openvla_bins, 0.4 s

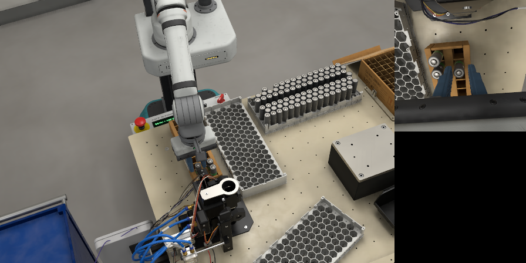R 0 93 1339, 9 65 76, -94 32 -16, 26. Camera 1144, -9 -65 -76

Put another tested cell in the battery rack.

128 129 128 128 128 128 0
